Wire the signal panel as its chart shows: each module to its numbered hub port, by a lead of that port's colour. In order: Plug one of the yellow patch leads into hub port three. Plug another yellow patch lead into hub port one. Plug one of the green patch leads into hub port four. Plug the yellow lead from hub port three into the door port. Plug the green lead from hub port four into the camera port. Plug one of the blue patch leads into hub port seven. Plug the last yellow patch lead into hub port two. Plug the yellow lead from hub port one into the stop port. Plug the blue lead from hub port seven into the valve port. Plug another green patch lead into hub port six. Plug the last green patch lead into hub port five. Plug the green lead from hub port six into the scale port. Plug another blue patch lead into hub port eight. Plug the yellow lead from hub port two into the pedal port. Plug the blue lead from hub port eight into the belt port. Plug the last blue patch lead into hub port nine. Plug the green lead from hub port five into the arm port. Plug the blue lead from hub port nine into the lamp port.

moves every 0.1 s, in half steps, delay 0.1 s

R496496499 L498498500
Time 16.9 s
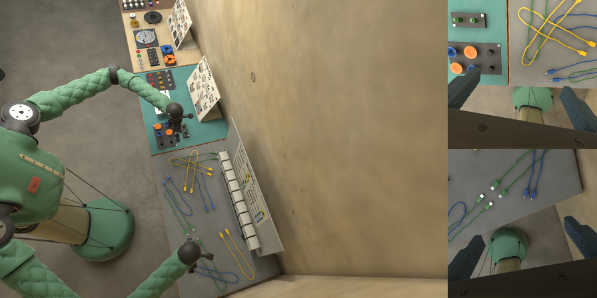C562 R491815270500600500512500401110e397807199 L460820440500600500512500401110e359786515

R498496501
R503490505501500496500
R509480513504498493500
R516468520504498491500
R523456530507498487500 L496496501
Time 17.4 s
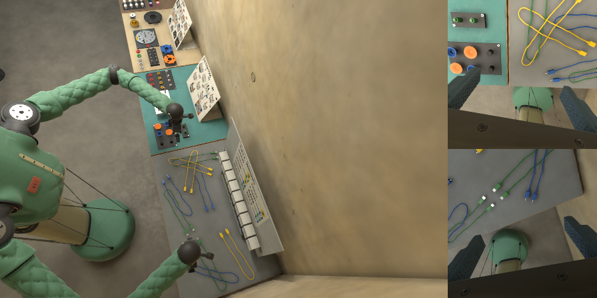C562 R492813271502600501513501401110e397807200 L460821440500600500512500401110e359786514

R531442541509496482500
R537426550512494476500
R540410555513494472500
R543396560516494469500
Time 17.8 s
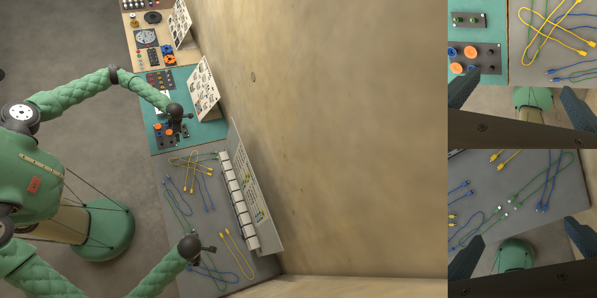C562 R498802279514599507516505401110e403805204 L460820440500600500512500401110e359786515

R546380565516494467500
R544368566516494467500
R539356561518494467500
R534346554518496467500
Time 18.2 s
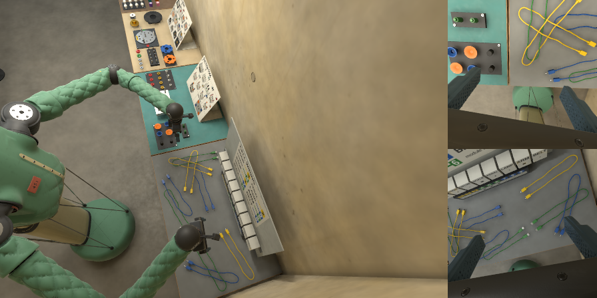C562 R508779293534592519522512403110e412800213 L460820441500600500512500401110e359786515

R530338546518498469500e557456561
R523336541515498473500e558454568
R517330533516500475500e556448567
R511326530516500477500e554436565
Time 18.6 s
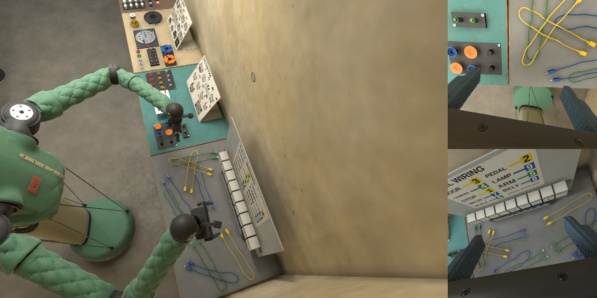C562 R515747303552580531527518406110e422791223 L460820441500600500512500401110e359786515

R504322528516500477500e552432566
R494320525516500477500e547430567
R486318525518498478500e543428568
R478312523518498478500e541418570
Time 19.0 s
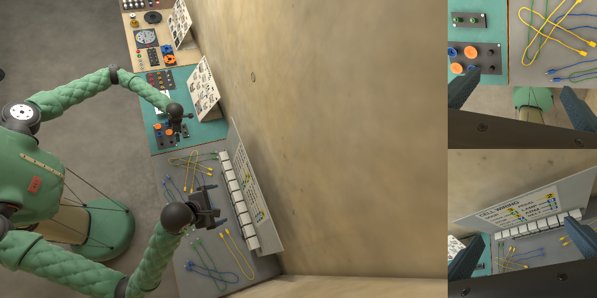C562 R516711309563567539531525408110e432777236 L460821441500600500512500401110e359786515

R470316521518498478500e536416571
R460316521518496478500e530416569
R452318521517496480500e526410570
R446320520515496479500e522406571
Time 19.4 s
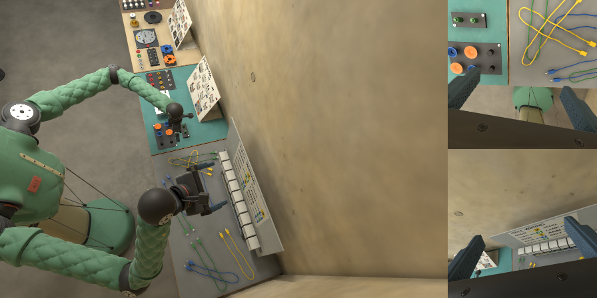C562 R511673315571551548537531413110e440759249 L460821441500600500512500401110e359786515

R440330518515494481500e514412567
R434334519515494481500e509414566
R428340517515494481500e505412565
R424350516514494483500e499418562
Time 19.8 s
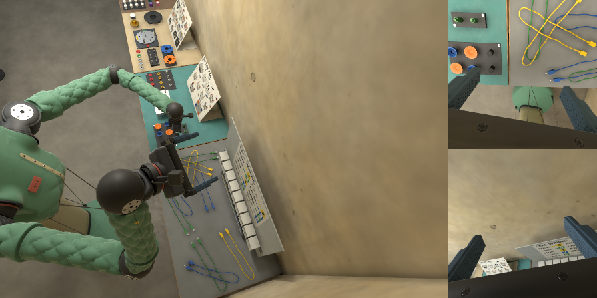C562 R499637320575536556545535418110e442737263 L460820441500600500512500401110e359786515

R422358516514494485500e495420561
R420368515512492484500e492426560
R420378515512492486500e489428555
R420386515512492486500e486434550
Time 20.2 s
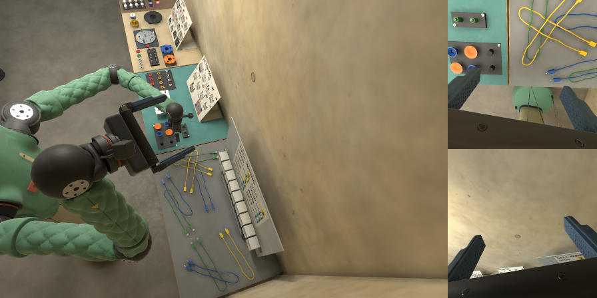C562 R484607324575522563553537424110e441718275 L460820441500600500512500401110e359786515

R422396514509494488500e484438548
R424404514509494488500e483444545
R425412513509494490500e482446541
R432426510506494491500e483456535
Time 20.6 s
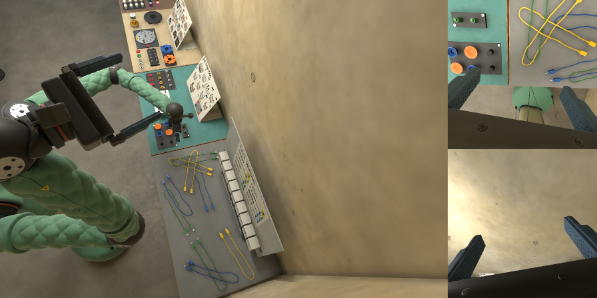C562 R468585328573511568560537429110e437702284 L460820441500600500512500401110e359786515

R438434508506494491500e485464535
R443440507506494491500e486468532
R451450507e487476528
R458460504503496495500e490480524
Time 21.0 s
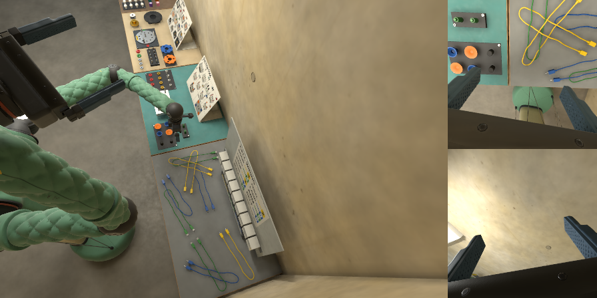C562 R455572331570504571565537434110e432692290 L460820441500600500512500401110e359786514

R467470502e495492521
R473476502503498497500
R482484500
hold
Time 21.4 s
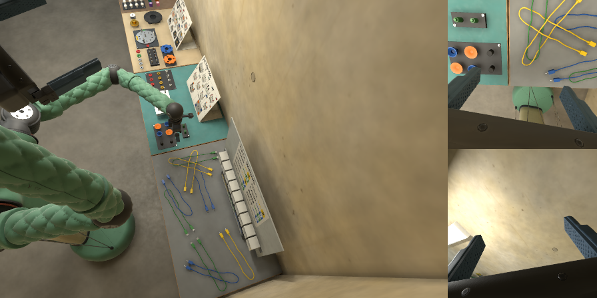C562 R449565332569501573567536436110e430686294 L460820441500600500512500401110e359786514

R495496495
hold
hold
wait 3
R492496492
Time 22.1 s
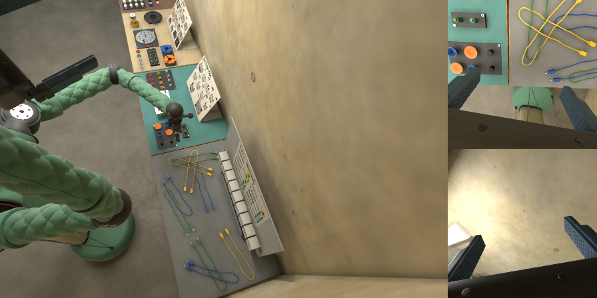C562 R448564332569500573568536436110e429686294 L460820441500600500512500401110e359786514

R492494490
hold
hold
R495498497
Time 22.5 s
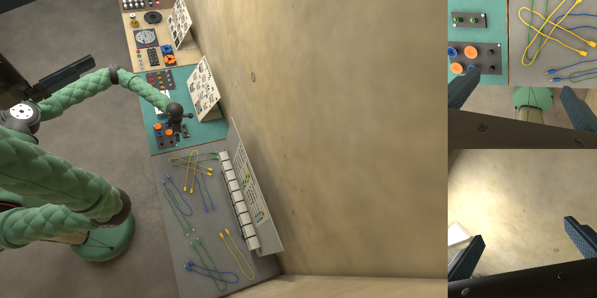C562 R447564332569500573568536436110e429685294 L460820441500600500512500401110e359786514

R495498497
R495500497 L499500498
R495510495e505526503 L499510498e510518492
R495526495e505542503 L497524495e510534492
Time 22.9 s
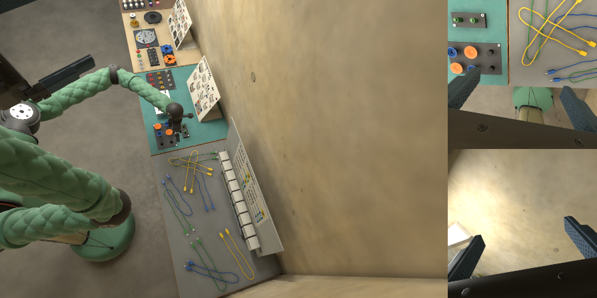C562 R447564332569500573568536436110e429685294 L460821441500600500512500401110e359786514

R497542495e507558504 L497540497e510548492
R499550496e510566502 L499550498e508552492
R497550495e510564502 L499550498e508552492
R497546495e507560504 L499544498e508550492
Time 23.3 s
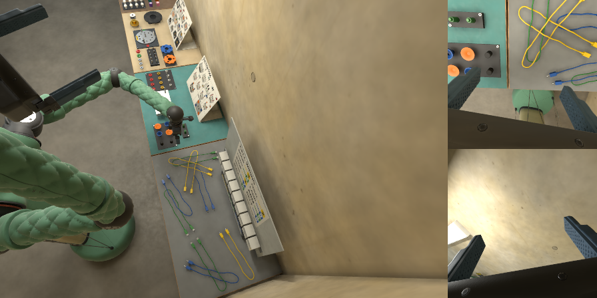C562 R447572332569500573568536436110e430694294 L460829441500600500512500401110e359794514

R495540495e505554503 L497536497e510546492
R493538494e505554503 L497536497e510546492
R493536494e505552503 L497536497e510546492
R495530495e503548503 L499530498e510544492
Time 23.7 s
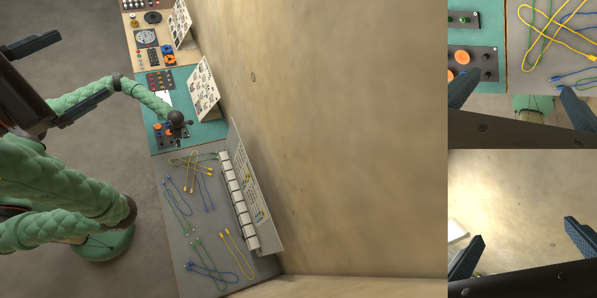C562 R447582332569500573568536436110e430703294 L460838441500600500512500401110e359803514

R499516496e500534502 L499516498e512534493
hold
hold
hold
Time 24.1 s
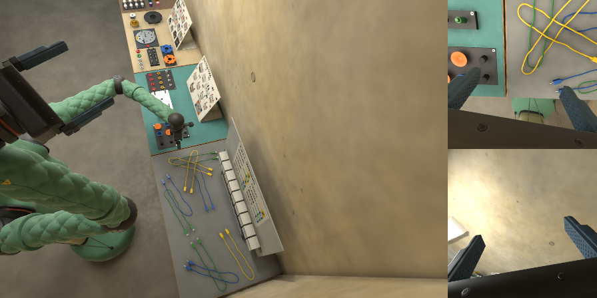C562 R447586332569500573568536436110e429708294 L460843441500600500512500401110e360809514

hold
hold
B501499500
B504496499
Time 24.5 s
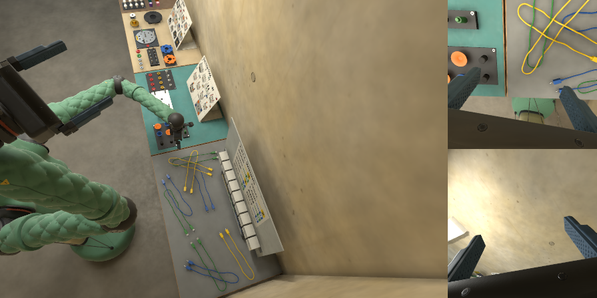C562 R447586332569500573568536436110e429708294 L460843441500600500512500401110e360809514

B508492498
R500500490 B512489497
B515485495
B518482494
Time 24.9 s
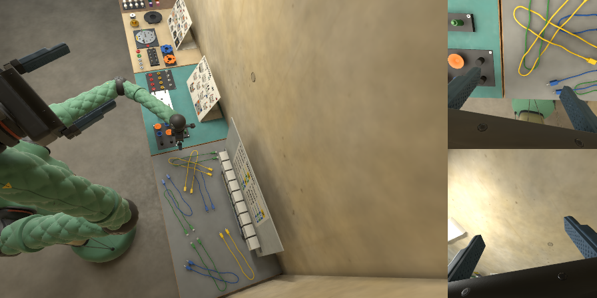C562 R450586329569500572567536435110e432708291 L464843438500600500512500401110e364809511

B521479494
B524476493
L496496499 B526474492
B528473491
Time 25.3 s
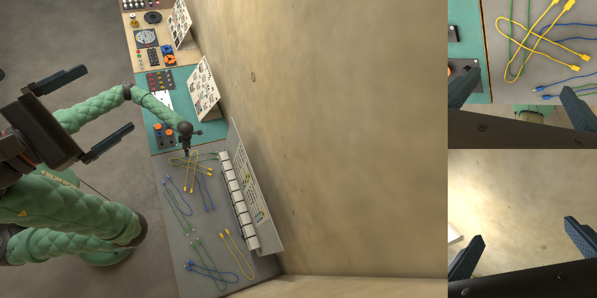C562 R460586318570500571566536434110e441708280 L475843426500600500510500400110e377809502

B530471491
B531470491
B532469491
B531470490
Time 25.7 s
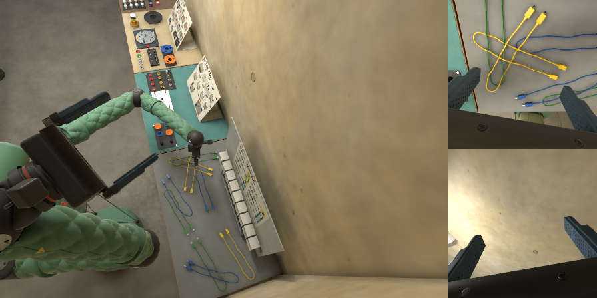C562 R472586304572500569564536433110e453708266 L491843412500600500507500400110e394809490

B531469490
B530470491
B528473492
B526475492
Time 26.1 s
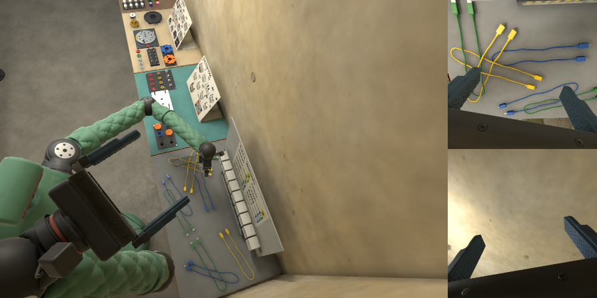C562 R486586287574500567563536431110e465708251 L507843395500600500505500400110e412809476

B524476493
B520480494
B518482494
B515485495
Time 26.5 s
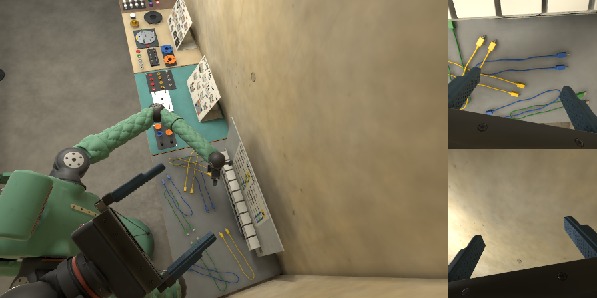C562 R495586275575500566561536430110e474707239 L519843382500600500503500400110e425809465

B511489497
B507493498
hold
hold
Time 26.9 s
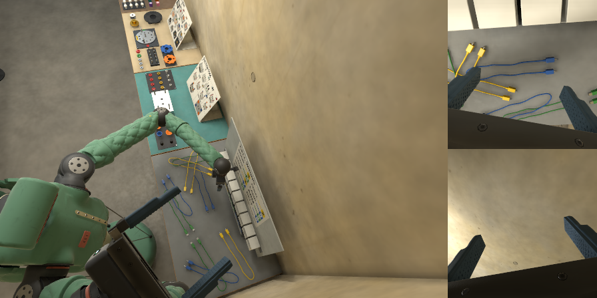C562 R501587267576500565560536429110e478707233 L525843375500600500502500400110e432809459

hold
hold
hold
hold
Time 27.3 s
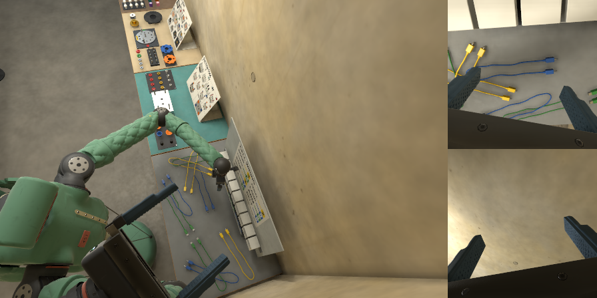C562 R499586269576500565560536429110e478707233 L524843375500600500502500400110e432809459

hold
hold
hold
hold
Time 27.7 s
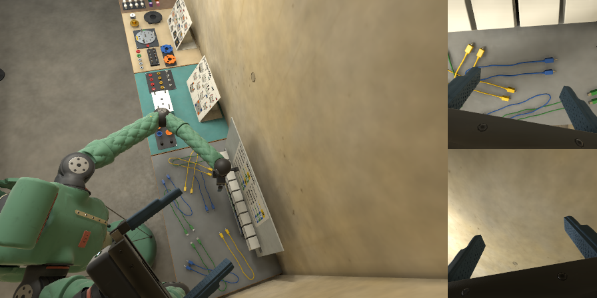C562 R501587267576500565560536429110e478708232 L525843374500600500502500400110e433809459

hold
hold
L498498493498498500500
L495502488496496501500
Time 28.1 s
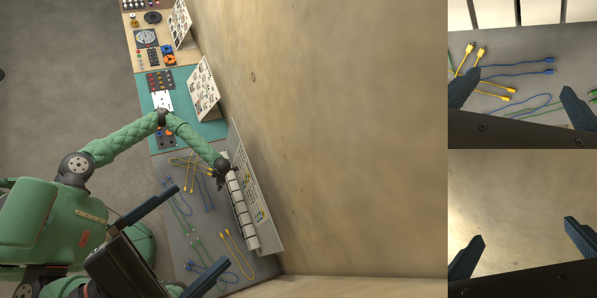C562 R500586268576500565560536429110e478708232 L525843375500600500502500400110e433809459

L487504485491492502500e501506496
L482506479487490503500e498504500
L478508474483486504500e493506502
L473512469478480507500e491508504
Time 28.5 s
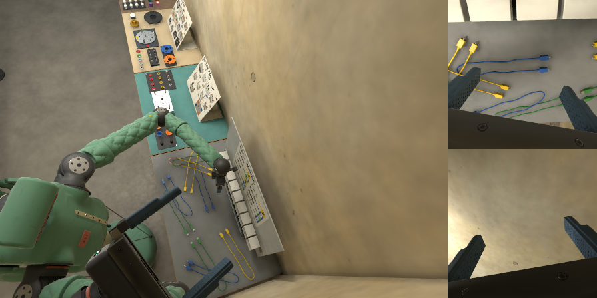C562 R500586268576500565560536429110e478708232 L523844372499600494507494400110e431809460

L468510461475476508500e488510505
L464510454470472511500e484512506
R498498493 L461508449467468517500e482510508
L458504446464462522500e476508513
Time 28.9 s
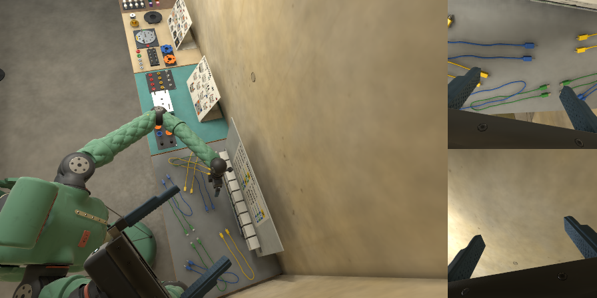C562 R500586268576500565560536429110e478708232 L517847365496597476524478405110e427810462

L454498443463456526500e474512512
L451492441459452531500e470512515
L451482441456448537500e467508517
L452476443457446543500e467506517
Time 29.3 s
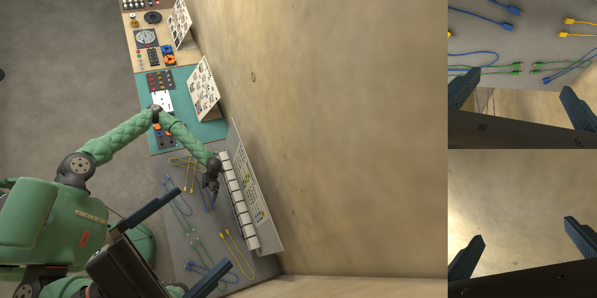C562 R500586268576500565560536429110e478708232 L508848353491586449556462426110e420811466

L457468448457444551500e465506516
L460462451455440559500e463506516
L471458460455438565500e460504519
L478454466453438573500e458506519
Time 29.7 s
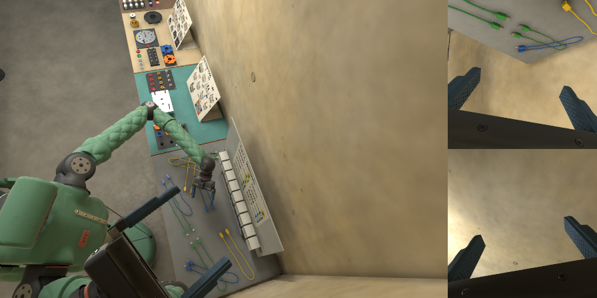C562 R500586268576500565560536429110e478708232 L500842343491562422590471467110e412811471

L487452478454438579500e458502519
L495456488455438584500e456500518
L502462500453436589500e456496518
L510468511453438591500
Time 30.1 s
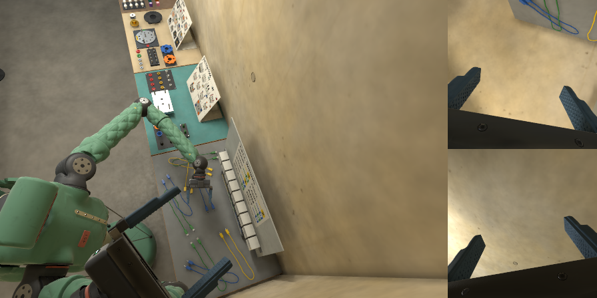C562 R500586268576500565560536429110e478708232 L497834338505532405597522513110e402809476

L517480523455442592500
L521492532454442596500
L521506540454442596500
L518520546454444594500
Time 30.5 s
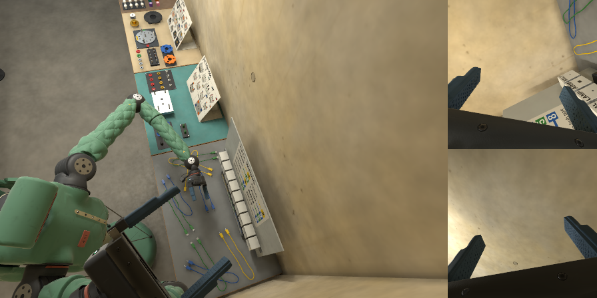C562 R500586268576500565560536429110e478708232 L501830343533512406549582528110e392806480

L514534553457444590500
L507546557457444590500
L497554561460444587500
L487564561461446583500
